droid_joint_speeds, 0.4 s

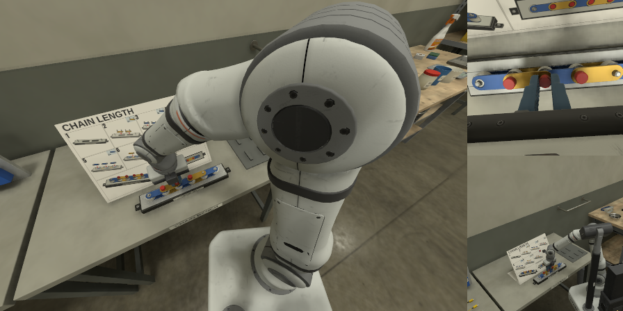R joints -54 7 125 -8 41 37, 319 326 929, 15 6 -99, 38 -93 0, 16. Torso joints 406. Base. Camera 0 144 1434, 64 -5 -77, -8 -100 0

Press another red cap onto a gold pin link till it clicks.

[0.00, 0.03, 0.01, 0.00, -0.04, 0.01, 0.92, 0.000, 0.000, 0.000, 0.000]
